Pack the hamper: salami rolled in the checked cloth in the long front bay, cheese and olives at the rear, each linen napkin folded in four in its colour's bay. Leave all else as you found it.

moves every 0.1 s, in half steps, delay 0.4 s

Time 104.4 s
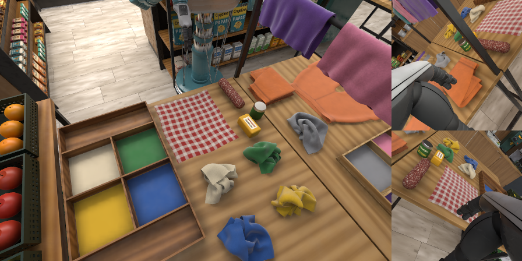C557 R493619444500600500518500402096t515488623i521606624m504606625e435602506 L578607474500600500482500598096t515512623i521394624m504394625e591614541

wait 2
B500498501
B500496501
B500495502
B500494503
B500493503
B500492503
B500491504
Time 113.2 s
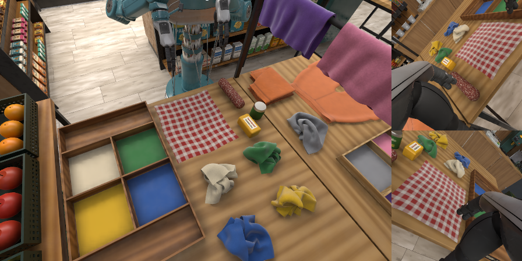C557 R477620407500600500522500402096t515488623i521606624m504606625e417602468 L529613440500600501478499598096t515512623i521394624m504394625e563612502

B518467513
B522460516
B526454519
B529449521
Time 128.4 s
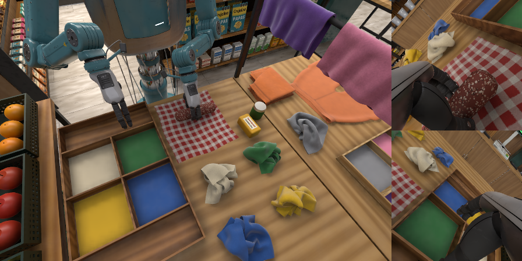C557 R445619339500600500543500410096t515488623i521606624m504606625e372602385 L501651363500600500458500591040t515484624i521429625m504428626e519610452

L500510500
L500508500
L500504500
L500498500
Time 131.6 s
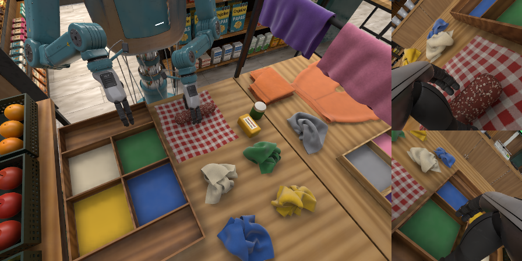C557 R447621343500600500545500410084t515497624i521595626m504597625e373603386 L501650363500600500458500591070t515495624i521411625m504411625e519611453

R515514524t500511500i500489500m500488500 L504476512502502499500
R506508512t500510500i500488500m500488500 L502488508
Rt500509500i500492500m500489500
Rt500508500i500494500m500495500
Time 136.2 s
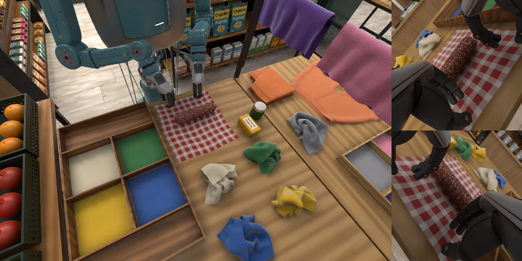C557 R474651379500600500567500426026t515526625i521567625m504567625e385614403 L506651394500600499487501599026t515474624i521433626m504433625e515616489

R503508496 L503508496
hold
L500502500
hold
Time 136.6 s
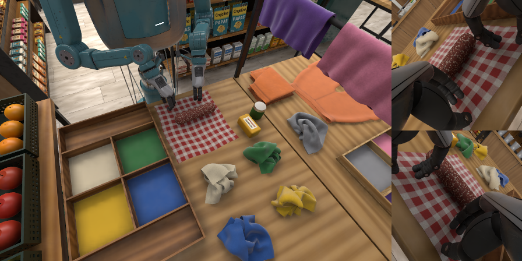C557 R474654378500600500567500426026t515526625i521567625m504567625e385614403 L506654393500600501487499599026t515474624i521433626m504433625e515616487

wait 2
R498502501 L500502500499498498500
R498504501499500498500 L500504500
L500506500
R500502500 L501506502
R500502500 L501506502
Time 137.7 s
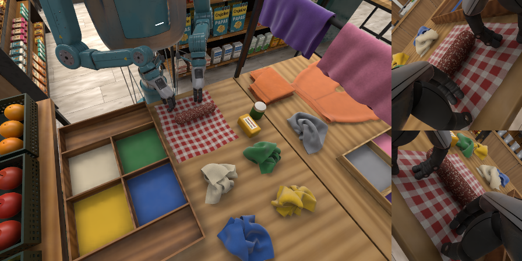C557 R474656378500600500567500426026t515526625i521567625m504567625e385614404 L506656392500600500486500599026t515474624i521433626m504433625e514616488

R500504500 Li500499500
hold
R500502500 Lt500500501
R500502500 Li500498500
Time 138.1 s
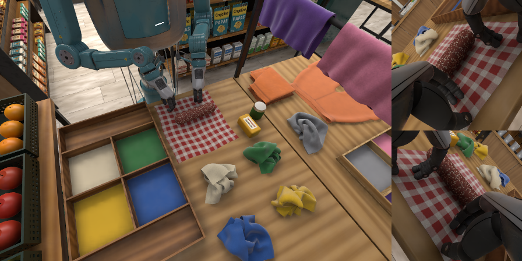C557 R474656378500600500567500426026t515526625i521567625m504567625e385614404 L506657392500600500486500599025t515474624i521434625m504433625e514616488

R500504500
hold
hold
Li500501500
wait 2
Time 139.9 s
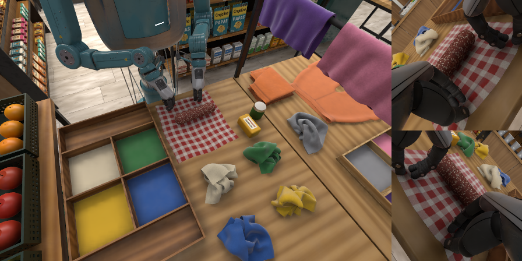C557 R474657378500600500567500426004t515537624i521557625m504556626e385614404 L506657392500600500486500599007t515464625i521442626m504442625e514616488

Rt500507499i500494498m500495499 Lt500495500m500505500
Rt500506498m500497498 Lt500494499m500505499
Rt501510497i499493498m500496498 Lt501497499i500503499m500502499
Rt501513495i499492497m501495497 Lt501493497i499506499m500503498
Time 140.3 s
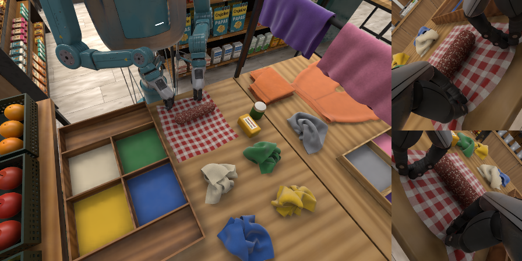C557 R475656378501600500567499426000t515540625i521553626m504551626e385614404 L506657392500600499486501599000t515459624i521446626m504448625e514616488

Lt501489496i499508498m500504498
Lt501489496
Li500508497m501504498
R497504499t502519492i498489495m500493496 L501504502t502482493i499512495m501506497
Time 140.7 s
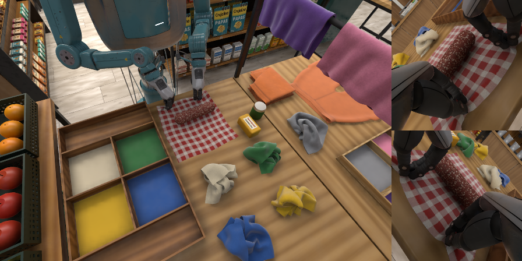C557 R475656378501600500567499426000t515540625i522550626m504550626e385614404 L506657392500600499486501599000t515458625i521446625m504449626e514616488

R499500498t503528488i497483492m500490495 L503500501t503474488i498517492m501509495
R498494496501500502500t503528487 L502494499i498518492
R499486494 L503486496t503475488i496516492
R501482493m502491495 L504482495501502502500t504484492i496509495
R503480492 L503482494t504486493i497510495
R504482491t505520490 L504482491500500500500
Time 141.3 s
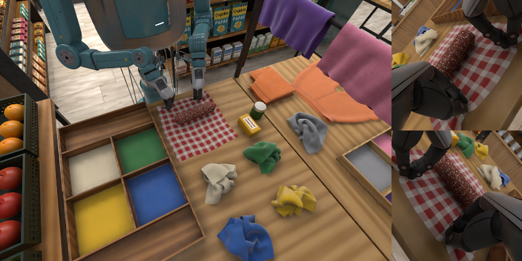C557 R475656378500600500567500426000t514544624i521546624m503549626e385614403 L506656392500600500486500599000t516451623i524452624m504452625e514616488

R506484490 L503482489
R506486490 L504484491t503493496i498508496m501503498
R505490493 L503490494
R503494496 L502494495t504492496i499509496
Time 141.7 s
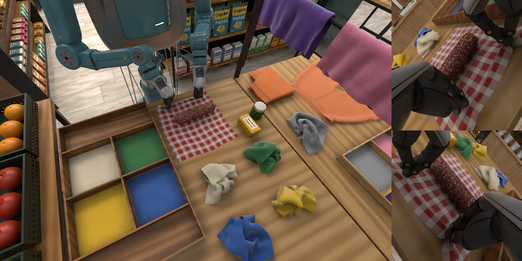C557 R475652376500600500567500426000t513548622i522546624m504550626e386614402 L507653391500600500486500599000t514445620i522453624m504454623e516616486

R501498497 Lt504488493i499512494m501505497
hold
hold
Lt505488494i500513494
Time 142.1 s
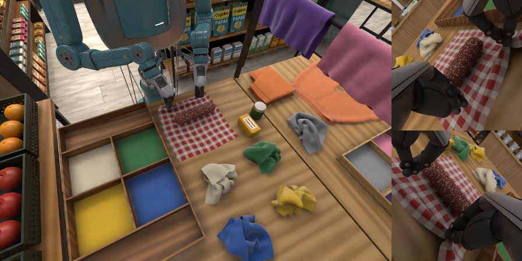C557 R476650374500600500567500426000t513548622i522546624m504550626e387613401 L508650389500600500486500599000t514445620i521452624m504453624e516616483

L503502501t505492496i500510495m501503498
L504506503t502510502i500494500m500490501
L505510504t502526505i500478502m499476502
L505512504t502534506i501477502m499473502
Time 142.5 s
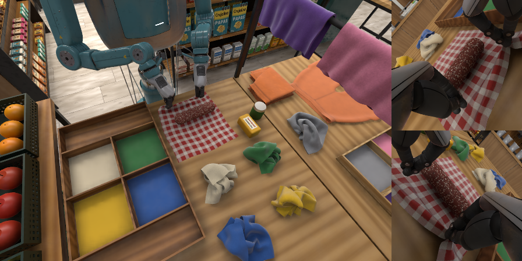C557 R476650374500600500567500426000t513548622i522546624m504550626e387613400 L508650389500600500486500599000t513445619i519452624m504452624e516616483

L505512504t502533508i501480503m500477503
L502510504t503532506i501478503m501486501
L502508504i499491500m501496500
Lt500507500
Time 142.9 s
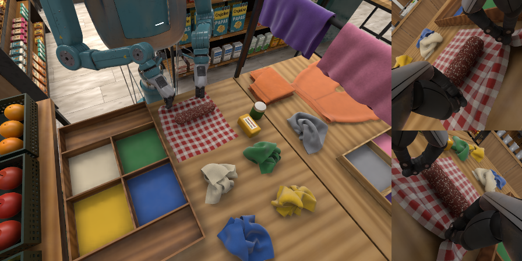C557 R476650374500600500567500426000t513548622i522546624m504550626e387613400 L509651390500600500486500599000t514444616i521449622m503445622e516616485

Li499498500
hold
Lt500501500
L500504500
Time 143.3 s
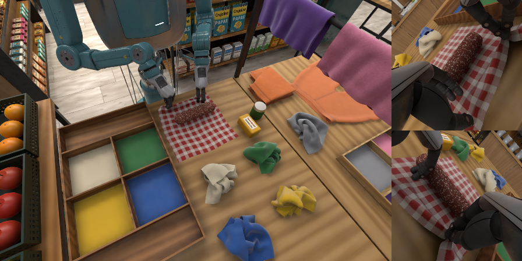C557 R476650374500600500567500426000t513548622i522546624m504550626e387613400 L509653391500600500486500599041t515480624i521425625m504424625e517616486

L499512498
L497520499
L498522501
L500516500499500498500
L500510500
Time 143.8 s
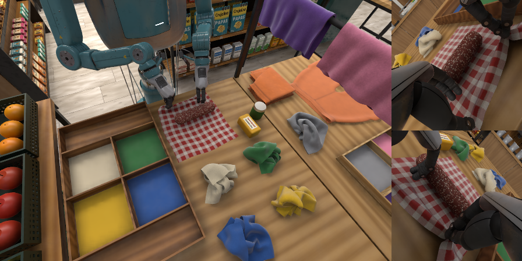C557 R476650374500600500567500426000t513548622i522546624m504550626e387613400 L509654391500600500486500599044t515482624i521424625m504424625e516616486

hold
hold
L501508502
L501506502
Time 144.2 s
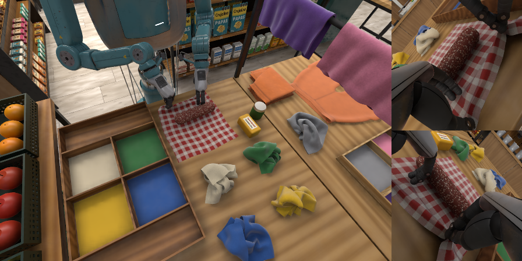C557 R476650374500600500567500426000t513548622i522546624m504550626e387613400 L509657390501600500486500599044t515483624i521424625m504424625e516616486

Lt500499500
hold
hold
hold
Lm500499501
Li501499501
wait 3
Lt500495500i500506500m500505500
hold
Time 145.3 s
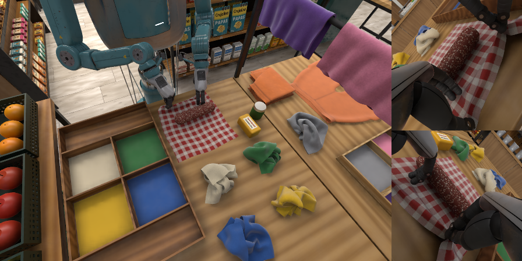C557 R476650374500600500567500426000t513548622i522546624m504550626e387613400 L509657390501600500486500599044t515483624i521424625m504424625e516616486

Li500507499m500506499
Lt500496500i500507499m500506499
Lt500496500m500505500
Lt500496500i500505500m500504500
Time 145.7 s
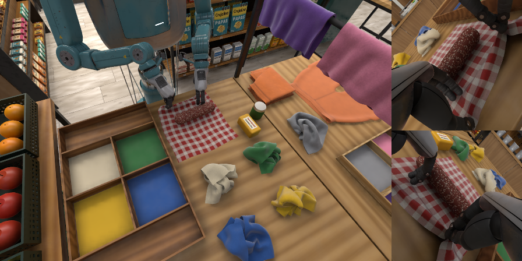C557 R476650374500600500567500426000t513548622i522546624m504550626e387613400 L509657390501600499486501599038t515480624i521427626m504427626e516616486

Lt500495500i500505500m500504500
Lt500495500i500505500m500505500
Lt500495500i500506500
Lt500495500i500506500m500505500
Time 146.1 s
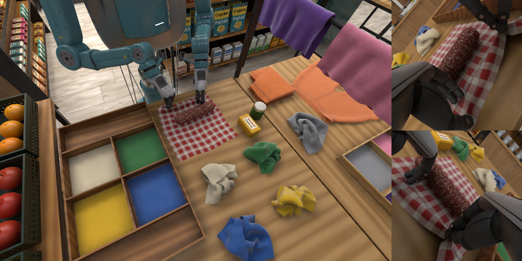C557 R476650374500600500567500426000t513548622i522546624m504550626e387613400 L509657390501600500486500599030t515478624i521432625m504433625e516616486

Lt500495500i500507499m500505500
Lt500495500i500502499m500505500
Lt500495500m500505500
Lt500495500m500505500
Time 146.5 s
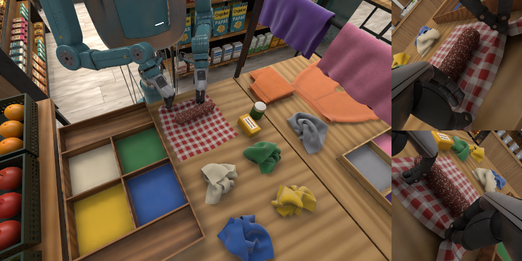C557 R476650374500600500567500426000t513548622i522546624m504550626e387613400 L509657390501600499486501599021t515473625i522436626m504438625e516616486

Lt500494500m500505500
L502506499t500494500m500505500
L502506499t500493499m500505500
Lt500492499m500505500
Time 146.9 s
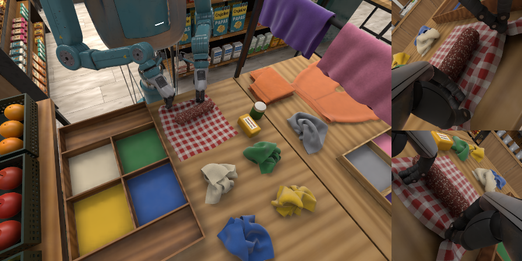C557 R476650374500600500567500426000t513548622i522546624m504550626e387613401 L509657391501600500486500599011t515468625i522438625m504445625e516616486

Lt501492499
L500504500
Lt500493499
Lt500493498i499502500m500503499
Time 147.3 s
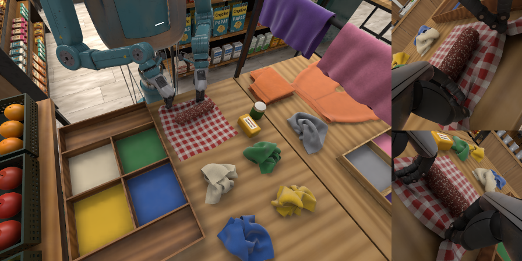C557 R476650374500600500567500426000t513548622i522546624m504550626e387613400 L509657391501600500486500599003t515463625i522438625m504451626e516616486

Lt501490497i499505499m500505498
Lt501484494i499509498m501507497
Lt502478490i500512495m501509495
Lt501478491
Lt501479491
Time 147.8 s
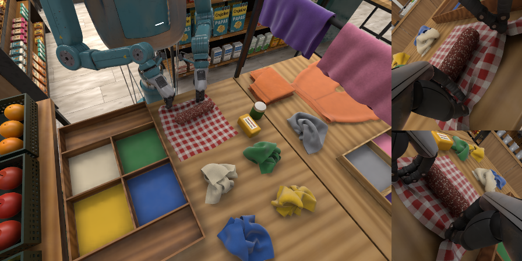C557 R476650374500600500567500426000t513548622i522546624m504550626e387613400 L509656390501600500486500599000t515460625i521439625m504451626e516616486

L501504502
hold
hold
L500506500
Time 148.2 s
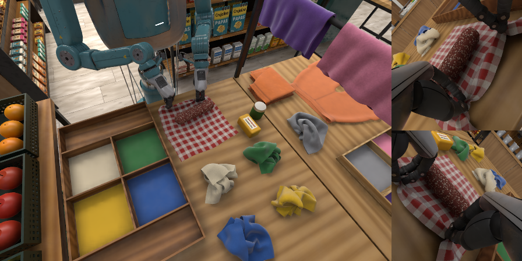C557 R476650374500600500567500426000t513548622i522546624m504550626e387613400 L509657390501600500486500599000t517456624i522442624m503454625e516616486

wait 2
L500498500
L501496502
L503490501501500502500
L503486501
L502482499
L503482496
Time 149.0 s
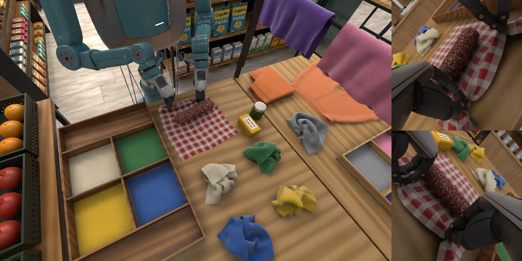C557 R476650374500600500567500426000t513548622i522546624m504550626e387613400 L509656390501600500486500599000t517455624i522441624m503456624e516616486

L503482494
L503484492
L503486492
L502490495
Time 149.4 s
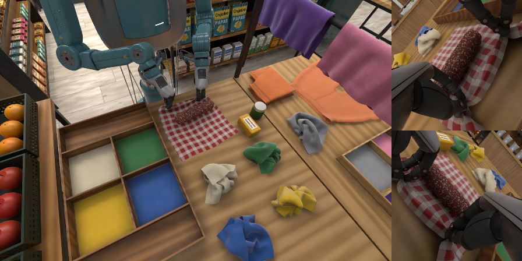C557 R476650374500600500567500426000t513548622i522546624m504550626e387613400 L509653390500600500486500599000t517454623i522440624m504459622e517616485

L501494497
hold
hold
hold
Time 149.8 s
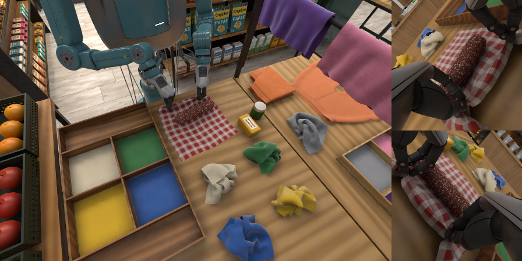C557 R476650374500600500567500426000t513548622i522546624m504550626e387613400 L510650389500600500486500599000t517454623i522440624m504459622e517616483

R503494496501500502500 L503496496503500501500
R505490493 L503492492
R506484486504500503500 L505488488503500501500
R509480482505500502500 L508484485504500503500
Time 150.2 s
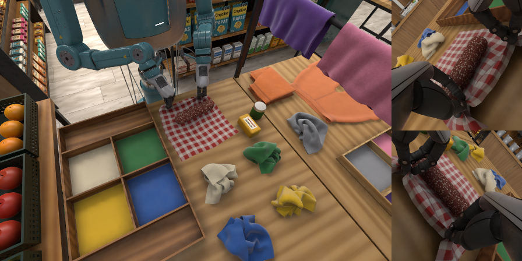C557 R476650374500600500567500426000t513548622i522546624m504550626e387613400 L510650389500600500486500599000t517454623i522440624m504459622e517616483

R510480481505500502500 L509482482506500503500
R509482479505500502500 L509484482505500502500
R509482479505500502500 L509484482505500502500
R509484479504500503500 L509486482505500502500
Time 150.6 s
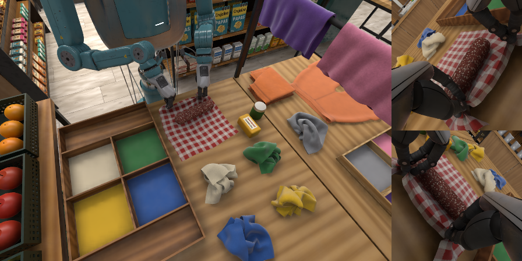C557 R477647372498600503567503426000t513548622i522546624m504550626e390612398 L511647386499600503486497599000t517454623i522440624m504459622e518616479

R511486478504500503500 L509488482504500503500
R511488478505500502500 L508490480504500503500
R509492479505500502500 L509492479506500503500
R510494477505500502500 L509496479506500503500
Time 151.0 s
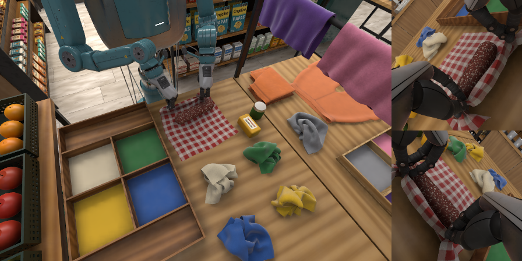C557 R479643367497600506567507426000t513548622i522546624m504550626e394611394 L513644383497600507486493599000t517454623i522440624m504459622e520615472

R512498476506502503500 L509496479506500503500
R512498476506502503500 L509496479506500503500
R512498476506500503500 L510498477506500503500
R511498474506500503500 L510498477506500503500e519484467
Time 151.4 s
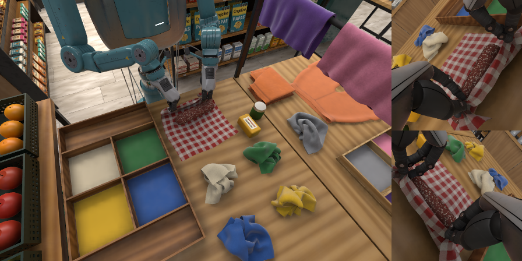C557 R481641363495599510567511426000t513548622i522546624m504550626e398609391 L515642378495599511486488598000t517454623i522440624m504459622e521614466

R511498474506500503500 L510496477506500503500e526482468
R511498474508500503500 L511498478505500502500e523482470
R513498473508500503500 L511500478505500502500
R513500473506500503500 L510498477506500503500
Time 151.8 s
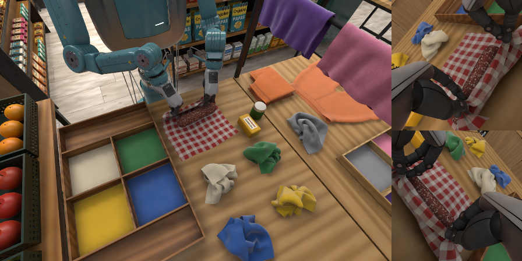C557 R484641358492599515566516426000t513548622i522546624m504550626e403606387 L517642374492598516487483598000t517454623i522440624m504459622e523611459

R512500476506500503500 L510498477506500503500
R511500474505500502500 L510500477506500503500e514482470
R511500474507500501500 L511502478506500503500e519478472
R512502476506500503500 L511504478506500503500e517478473
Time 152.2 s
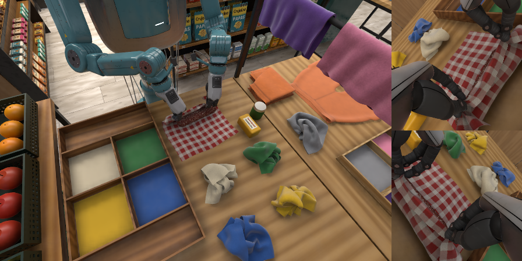C557 R486640352490597521565522428000t513548622i522546624m504550626e408602384 L519641369490597521487478597000t517454623i522440624m504459622e526608452

R510504477506500503500 L509506479505500502500e513480473
R510508477506500503500 L509506479505500502500e510480472
R512510476505500502500 L511506478506500503500e508478473
R511510474505500502500 L509508479506500503500e508478471
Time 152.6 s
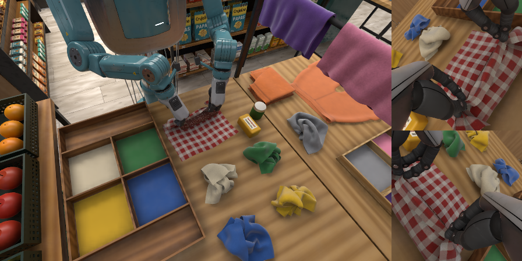C557 R489640347488596525565527429000t513548622i522546624m504550626e412600382 L521641365488596525488474596000t517454623i522440624m504459622e529605447

R510512477505500502500 L509510479506500503500
R509512477505500502500 L509510479505500502500
R509510482505500502500 L509508482504500503500
R507508487e514478488 L505506488503500501500
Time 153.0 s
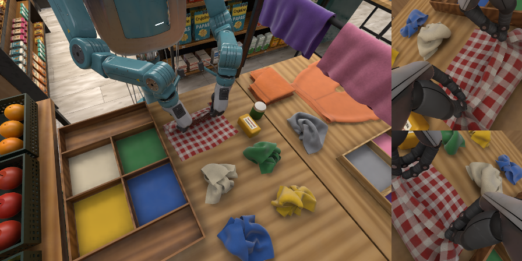C557 R491642343486594530564532430000t513548622i522546624m504550626e417595379 L523643361486594530489468594000t517454623i522440624m504459622e531600441

R503504494501500502500e504486491 L502502495
L499500498500500500500
L500500500
R500500500
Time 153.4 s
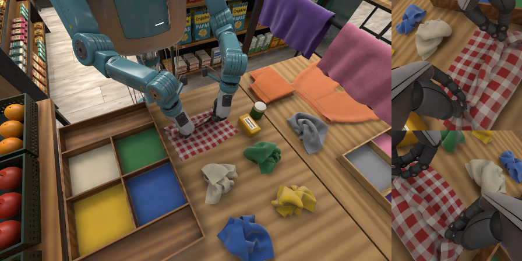C557 R493645338484593534564536432000t513548622i522546624m504550626e423589376 L525645357484593534489464593000t516454623i522440624m504459622e531596435

hold
hold
hold
R501504497 L503502496
